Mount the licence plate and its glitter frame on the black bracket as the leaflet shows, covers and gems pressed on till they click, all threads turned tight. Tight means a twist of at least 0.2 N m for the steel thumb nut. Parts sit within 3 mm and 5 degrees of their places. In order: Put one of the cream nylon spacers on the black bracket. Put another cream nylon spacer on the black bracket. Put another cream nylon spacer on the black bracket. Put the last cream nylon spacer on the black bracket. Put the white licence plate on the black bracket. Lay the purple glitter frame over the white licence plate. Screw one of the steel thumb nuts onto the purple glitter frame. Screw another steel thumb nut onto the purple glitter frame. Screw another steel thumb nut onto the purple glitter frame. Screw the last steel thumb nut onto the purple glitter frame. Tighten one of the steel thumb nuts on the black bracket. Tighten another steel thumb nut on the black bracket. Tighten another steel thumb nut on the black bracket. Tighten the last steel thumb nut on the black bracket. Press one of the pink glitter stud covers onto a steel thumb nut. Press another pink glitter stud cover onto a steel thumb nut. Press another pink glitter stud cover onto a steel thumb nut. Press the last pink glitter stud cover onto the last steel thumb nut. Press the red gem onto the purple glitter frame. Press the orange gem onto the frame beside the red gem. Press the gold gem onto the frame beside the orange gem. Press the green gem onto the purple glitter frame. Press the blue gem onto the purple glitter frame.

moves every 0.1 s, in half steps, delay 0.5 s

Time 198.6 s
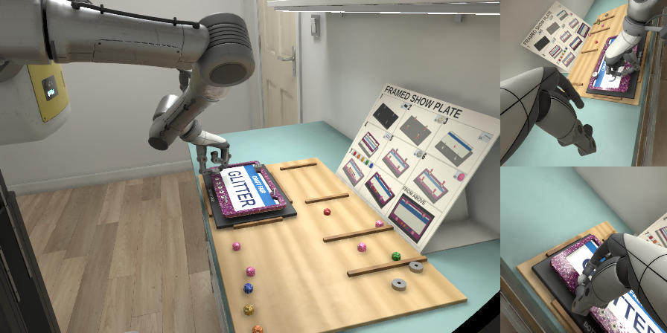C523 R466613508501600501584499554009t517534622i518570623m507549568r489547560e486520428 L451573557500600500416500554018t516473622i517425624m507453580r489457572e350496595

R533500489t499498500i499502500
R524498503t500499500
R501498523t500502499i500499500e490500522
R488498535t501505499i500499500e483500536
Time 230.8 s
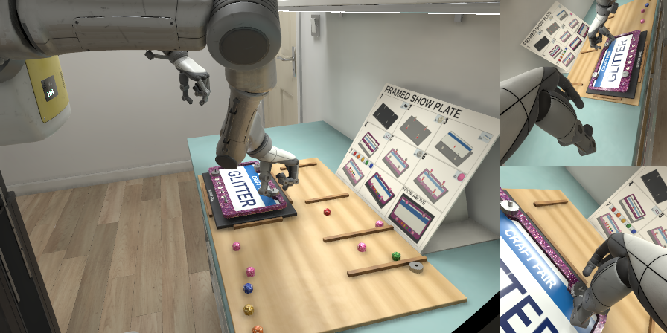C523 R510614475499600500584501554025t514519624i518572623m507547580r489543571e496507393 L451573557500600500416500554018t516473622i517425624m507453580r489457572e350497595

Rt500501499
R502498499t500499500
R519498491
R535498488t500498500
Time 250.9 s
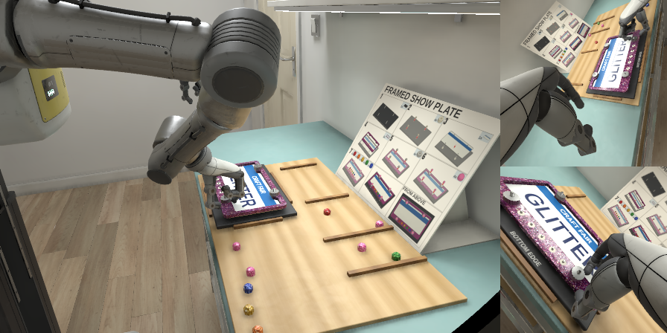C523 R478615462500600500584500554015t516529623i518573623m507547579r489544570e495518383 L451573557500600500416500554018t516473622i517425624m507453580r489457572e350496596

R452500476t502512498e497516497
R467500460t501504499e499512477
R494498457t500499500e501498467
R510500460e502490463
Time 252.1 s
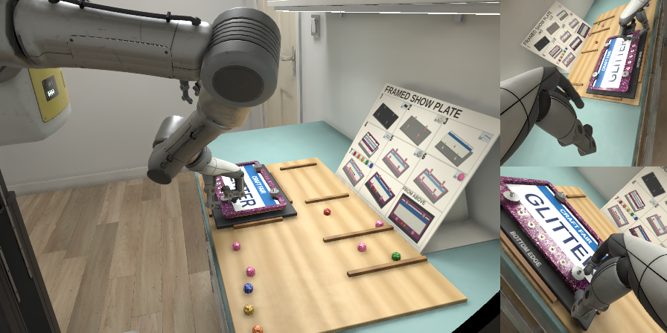C523 R478615461500600500584500554015t516529623i518573623m507547580r489544571e495518383 L451573557500600500416500554018t516473622i517425624m507453580r489457572e350496596

R452498476t502512499e499512498
R467500460t501504500e500508479
R494500457t500499500e501498470
R510500460
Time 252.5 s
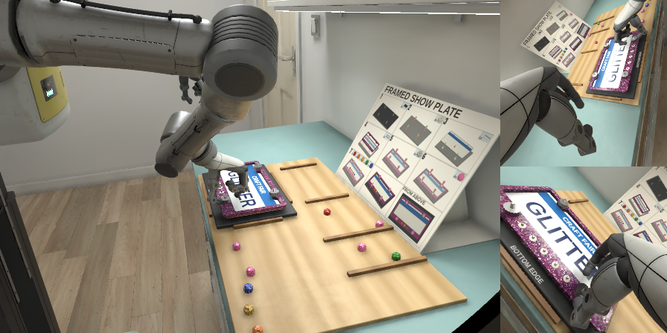C523 R479614469500600500584500554025t514519623i518573624m507547580r489544571e495517389 L450573557500600500416500554018t516473622i517425624m507453580r489457572e350496595

R517502461i499493498
R532500488t500499500i500489497
R546498519t500499500i501489497e504480507
R529498536i500496499e502490527
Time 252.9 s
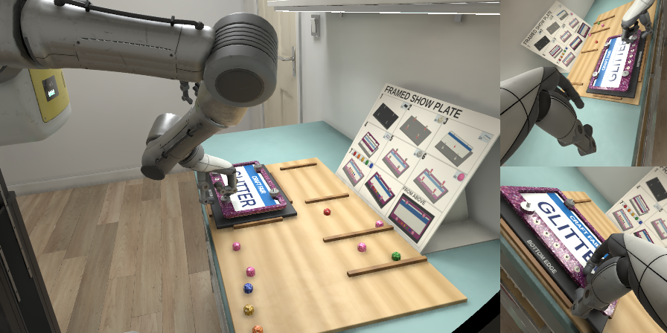C523 R472614466500600501584499554015t516531622i518577625m507547580r489544571e495520390 L451573558500600500416500554018t516473622i517425624m507453580r489457572e350496596

R500498537i500501501e501500534
R488498537e499506538
R482498534t501508499e497510540
R467498508t502512499i500501500e497514518
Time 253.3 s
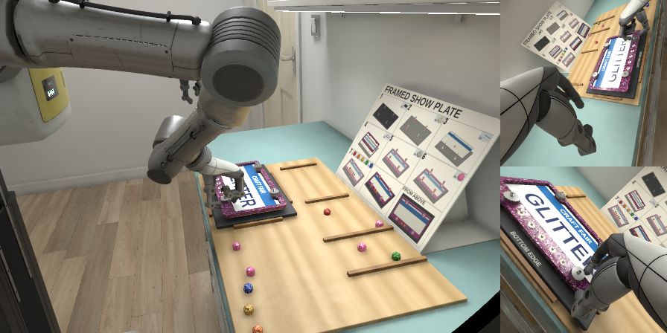C523 R478614461500600500584500554015t516529622i518573623m507547580r489544571e495517383 L451573557500600500416500554018t516473622i517425624m507453580r489457572e350496596

R452498476t502512498e498518494
R467500460t501505499e499512477
R496500459t500499500e501498470
R511500458t499497501e501492465
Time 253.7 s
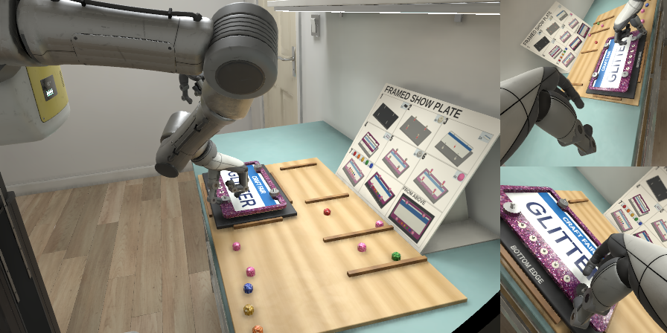C523 R479614469500600500584500554025t514519623i518572624m507547580r489544571e495516389 L450573557500600500416500554018t516473622i517425624m507453580r489457572e350496595

R515502460i499493499e501490467
R532502488i500489498e503486482
R546500519i501489498e504480510
R529498536i500496499
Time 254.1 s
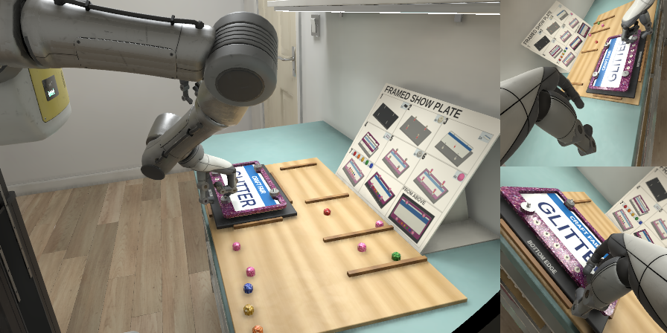C523 R472614466500600501584499554014t517531621i518577624m507547580r489544571e495519390 L451573558500600500416500554018t516473622i517425624m507453580r489457572e350496596

R502496538i500501500
R486498536
R484500533t502508499i500502500
R484500503t502512498
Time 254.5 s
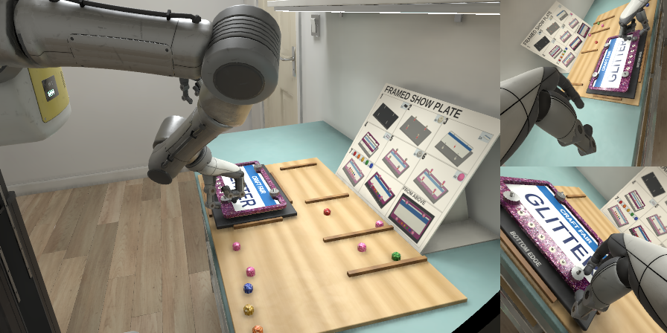C523 R478615461500600500584500554015t516528622i517573624m507547580r489544571e495517384 L451573557500600500416500554018t516473622i517425624m507453580r489457572e350496596

R486500469t503513498e500502482
R491498465t502510498
hold
hold
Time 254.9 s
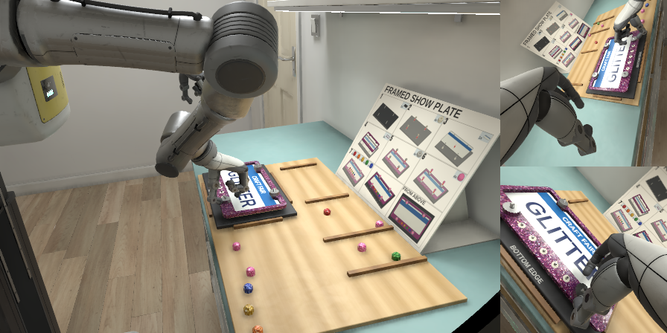C523 R479614468500600500584500554025t514519623i518572623m507547580r489544571e495516389 L451573557500600500416500554018t516473622i517425624m507453580r489457572e350496595

hold
R520498493t500501500
R535500488t500499500
R525498502
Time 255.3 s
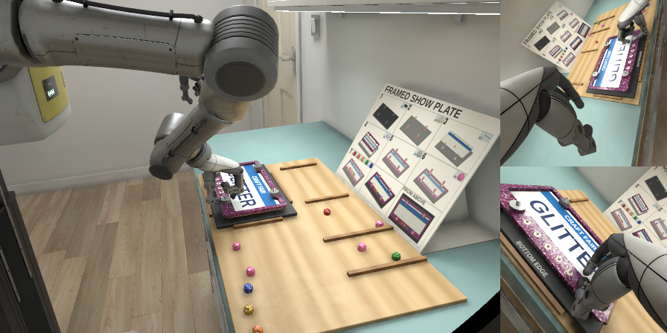C523 R476614466500600500584500554013t517531622i518573623m507547580r489544571e495517389 L451573558500600500416500554018t516473622i517425624m507453580r489457572e350496596

R503498521e500500524
R489498536e500502537
R480498538t502509499e499506541
R465498512t503514498e497514521
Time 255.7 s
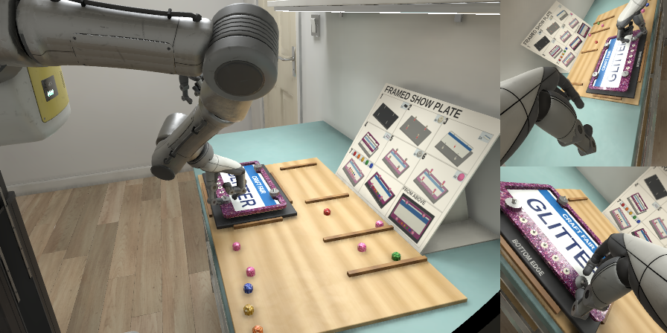C523 R479614464500600500584500554015t516528622i518573623m507547580r489544571e495517387 L450573558500600500416500554018t516473622i517425624m507453580r489457572e350496595

R453500480t503515498e497518497
R467500460t501507499e498510480
R494498457t500497500e501498470
R510500457t499494501e501492465
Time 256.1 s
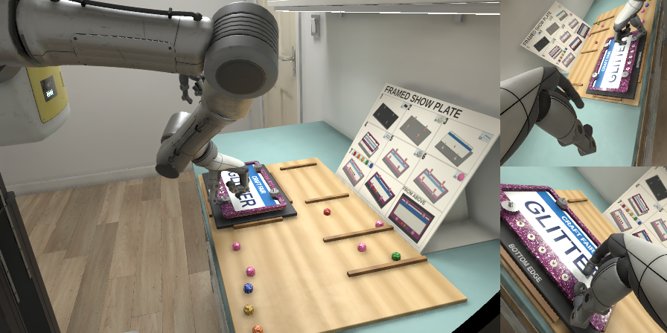C523 R479614468500600500584500554025t514519623i518573623m507547580r489544571e495516389 L451573557500600500416500554018t516473622i517425624m507453580r489457572e350496595

R514502461i499493498e501492465
R530500489i500489498e501488486
R545500521i501490498e504482510
R529498536i500496499e502488527
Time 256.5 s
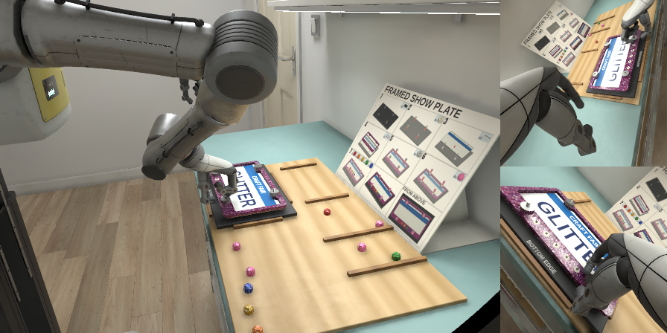C523 R472614465500600500584499554012t517534621i518578625m507547580r489544571e495519390 L451573558500600500416500554018t516473622i517425624m507453580r489457572e350496596

R500498537i500501500e501500534
R486498536e499506535
R479498534t501508500e498510537
R465498509t502512499e497516518
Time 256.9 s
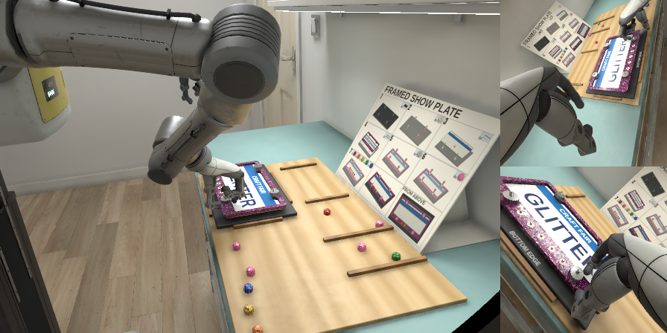C523 R479615461500600500584500554015t516528622i518573623m507547580r489544571e495517384 L451573557500600500416500554018t516473622i517425624m507453580r489457572e350496596

R452500478t502513498i500501500e497518500
R467500460t501506499
R496498459t500499500
R511500458
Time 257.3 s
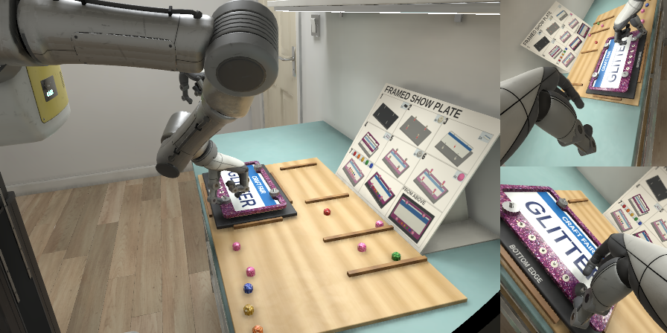C523 R479614468500600500584500554025t514519623i518572623m507547580r489544571e495515390 L451573557500600500416500554018t516473622i517425624m507453580r489457572e350496595

R515502460i499493499
R532502488t500498500i500489498e502484485
R546500519i501489498e503478513
R529498536i500496499
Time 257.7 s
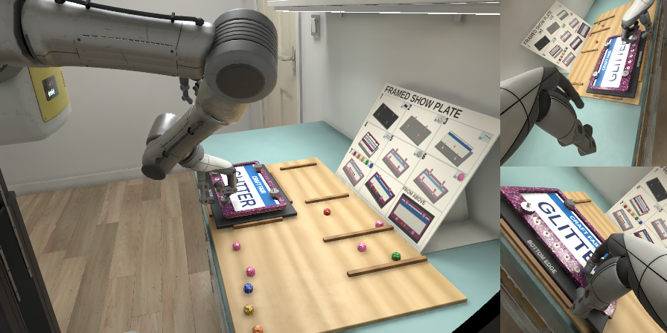C523 R472614466500600500584499554015t517532622i518578624m507547580r489544571e495518390 L451573558500600500416500554018t516473622i517425624m507453580r489457572e350496596

R502496538i500501500
R486496536
R479498534t502508499
R467500508t502512499e497514521
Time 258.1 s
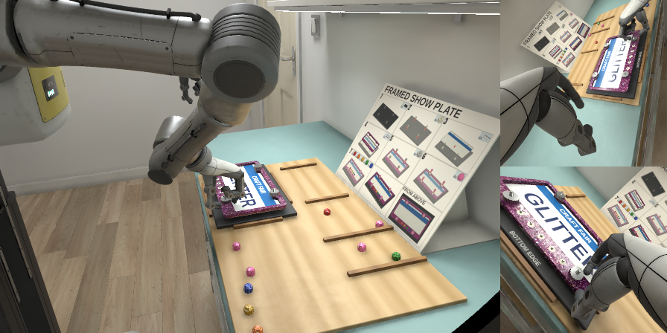C523 R479615461500600500584500554015t516528622i517573623m507547580r489544571e495516384 L451573557500600500416500554018t516473622i517425624m507453580r489457572e350496596

R453500477t502512498i500501500e498512501
R467498460t501505499e498510480
R494498457t500499500e502496466
R511500458e502490463
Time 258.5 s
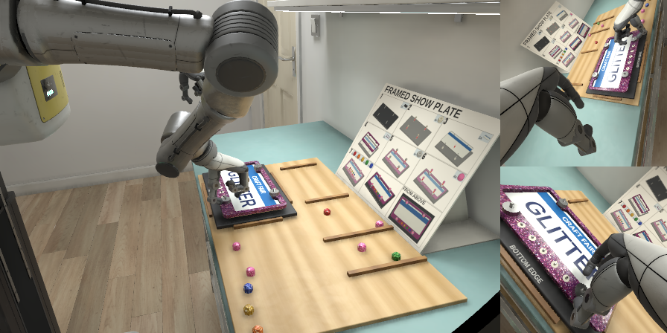C523 R479614468500600500584500554025t514519623i518572623m507547580r489544571e495515390 L451573557500600500416500554018t516473622i517425624m507453580r489457572e350496595

R514502461i499492499e501492467
R525502489i500488498e502488487
R534500521i501489498e502488511
R525498534e501492526
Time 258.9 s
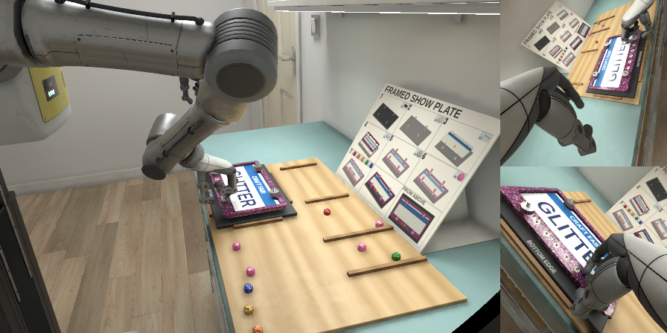C523 R472614465500600500584500554015t517531621i518578624m507547580r489544571e495518391 L451573558500600500416500554018t516473622i517425624m507453580r489457572e350496596

R505498533i500501500e501498526
R492496531i500503500e499502533
R490498528
R477498507t502508499
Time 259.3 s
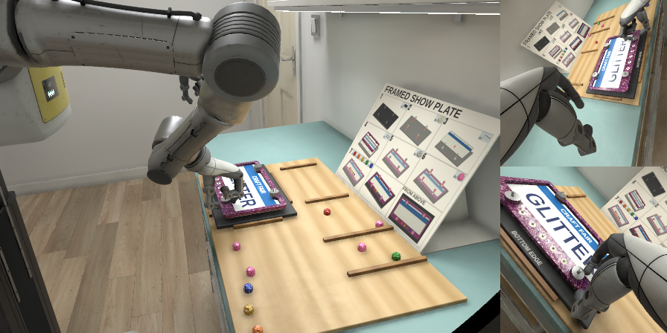C523 R478615461500600500584500554015t516529622i518573624m507547580r489544571e495516385 L451573557500600500416500554018t516473622i517425624m507453580r489457572e350496596

R466498482t502510499
R477500467t501505499
R492500464t500500501e501496477
R504500465t500498500
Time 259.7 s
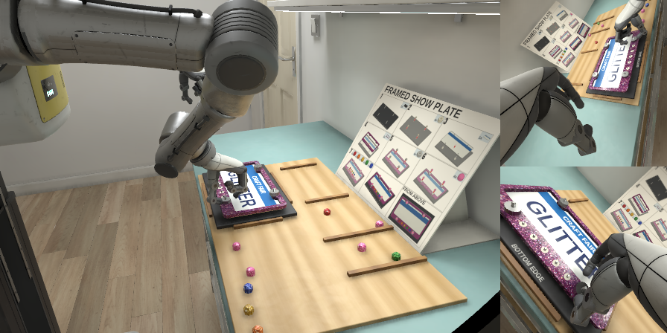C523 R478614468500600500584500554022t515521623i518572623m507547580r489544571e496515390 L451573557500600500416500554018t516473622i517425624m507453580r489457572e350496595

R509500465
R522500486t500499500i499492499
R532498515i500492499e502486509
R522498528e501490528
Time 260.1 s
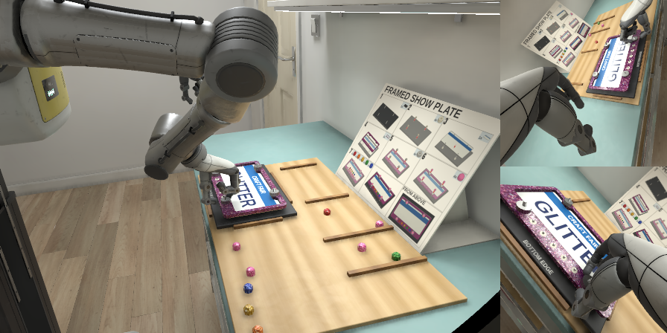C523 R474614465500600500584500554015t516530622i518576624m507547580r489544571e495518390 L451573558500600500416500554018t516473622i517425624m507453580r489457572e350496596

R504498531i500501500
R492498531
R487498530
R475498508t502508499
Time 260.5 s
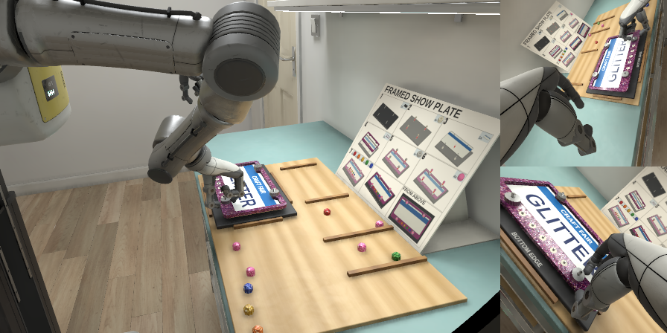C523 R478615462500600500584500554015t516528622i517573624m507547580r489544571e495516385 L451573557500600500416500554018t516473622i517425624m507453580r489457572e350496596

R466500482t502509499e499510498
R477500467t501505499e501502483
R492500464t500501500e502498475
R504500465t500498500e501498470
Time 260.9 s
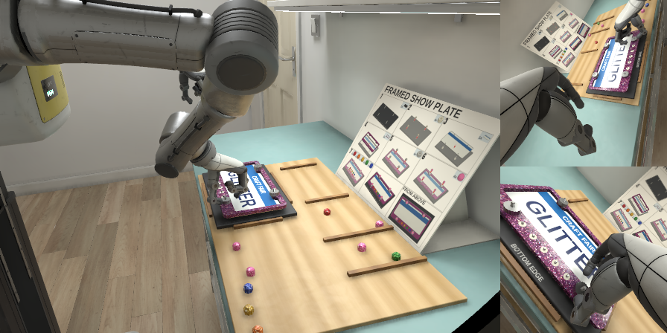C523 R478614468500600500584500554023t515521623i518573624m507547580r489544571e496515390 L451573557500600500416500554018t516473622i517425624m507453580r489457572e350496595

R509500465e501494470
R522500486i500492498e502486487
R532498515i501492498
R521498530i500497499
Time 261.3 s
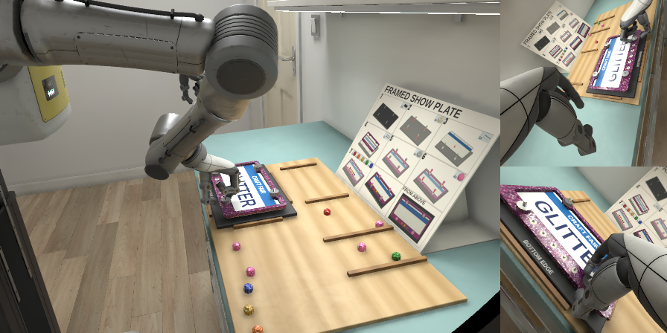C523 R474614465500600500584500554015t516530622i518576624m507547580r489544571e495517391 L451573558500600500416500554018t516473622i517425624m507453580r489457572e350496596

R504500531i500501500
R494498532
R488498529t501505500i500501501e499502533
R489498502t502509499
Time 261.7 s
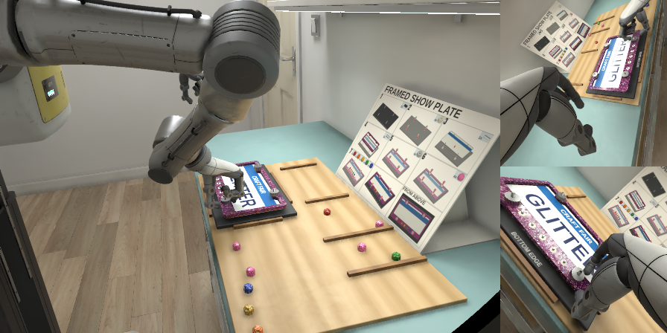C523 R478615462500600500584500554016t516528622i518573623m507547580r489544571e496515386 L451573557500600500416500554018t516473622i517425624m507453580r489457572e350496596

R489498472t502510499
R492498473t502508499
R497500484t501505499
hold
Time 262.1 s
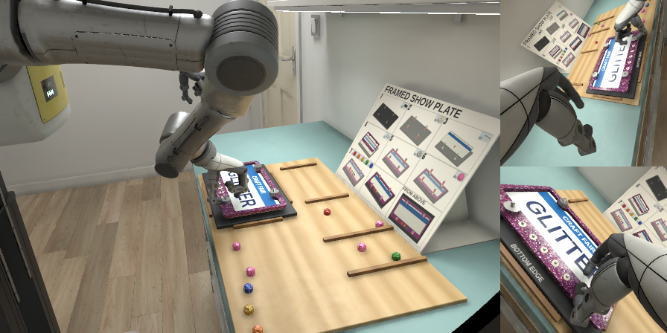C523 R478615468500600500584500554023t515520623i518573623m507547580r489544571e496515390 L451573557500600500416500554018t516473622i517425624m507453580r489457572e350496595

R499498498t500501500
R497496500t500499500i500501500
R499484498t499495500i499504499
R500468497t498490500i499507499e503472503
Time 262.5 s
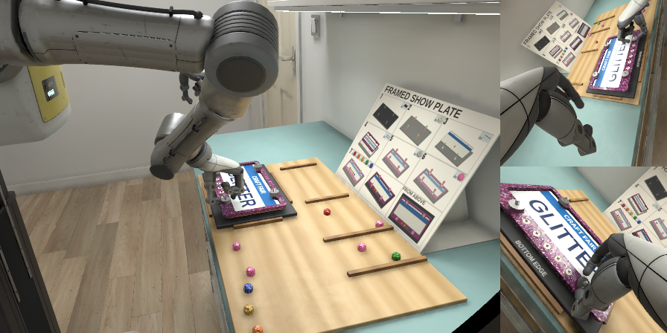C523 R477614465500600500584500554013t516530622i518573624m507547580r489544571e496516389 L451573557500600500416500554018t516473622i517425624m507453580r489457572e350496596

R499450496t498487502i499510501e506452498
R497442497t498489503i499508503e505450496
R497460500
R499486498
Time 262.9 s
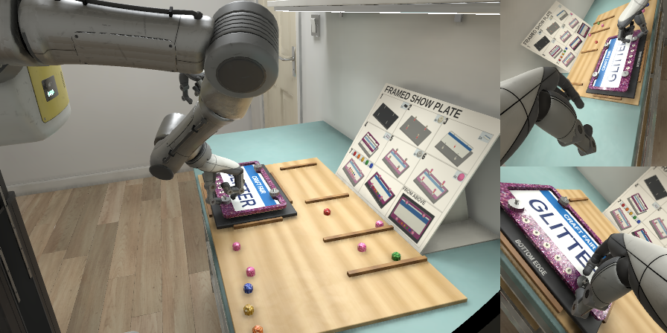C523 R476614465500600500584500554013t516531622i518574624m507547580r489544571e496516389 L451573558500600500416500554018t516473622i517425624m507453580r489457572e350496595

hold
hold
hold
R497498497t499498503i501504504m499500505
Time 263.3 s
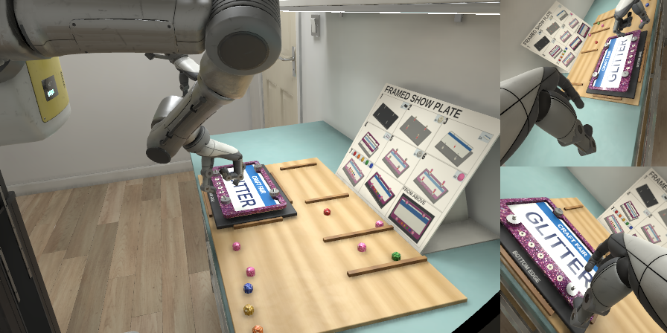C523 R477604465500600500584500554032t514517624i516585625m507547580r489544571e496508388 L451573557500600500416500554018t516473622i517425624m507453580r489457572e350496595

Rt498491507i503513508m499502522
Rt496482509i504517509m498525544
Rt496478505i505521504m500558547
Ri506512501m501560529
Ri505506499
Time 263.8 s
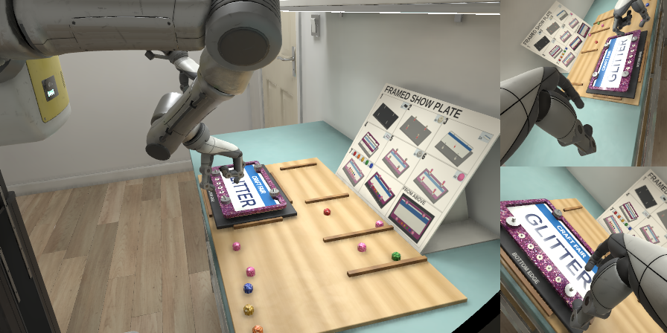C523 R477603465500600500584500554034t514516625i516585626m507547580r489544571e496506388 L451573557500600500416500554018t516473622i517425624m507453580r489457572e350496595

Rt500498499m501515500
hold
R499498498500492500500t500503501i501501500m500498500
R500498500497456503500t501506501i501498500m500493500e500468479
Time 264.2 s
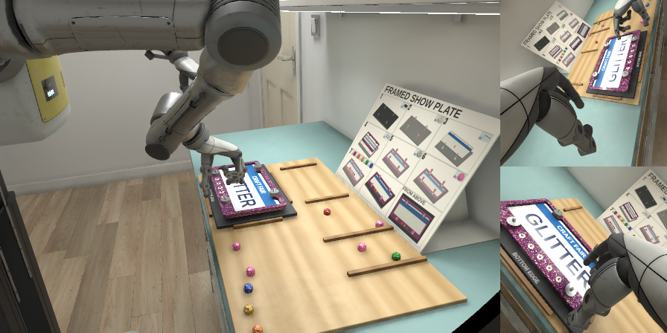C523 R477603465500600500584500554076t510497634i520606636m505572627r489544571e496506388 L451573557500600500416500554018t516473622i517425624m507453580r489457572e350496595

R500498500497418505500t501510501i501494500m500490500e498446464
R499496498497400505500t502511500i500491500m500489500
R497494497500396503500t502509500i500491500m500489500e496450471
R497496497501394502500t501509500i500491500m500489500
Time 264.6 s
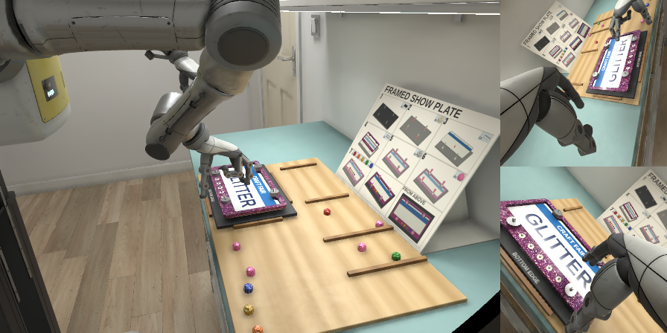C523 R477603465500600500584500554104t509491633i525609636m507612635r489544571e496506388 L451573557500600500416500554018t516473622i517425624m507453580r489457572e350496595

R499498496501396502500t501509500i500491500m500490500
R499500498500396503500t502510500i500491499m500490500
R499500498500394503500t501509500i500491500m500489500
R497504497498394501500t501509500i500491500m500489500
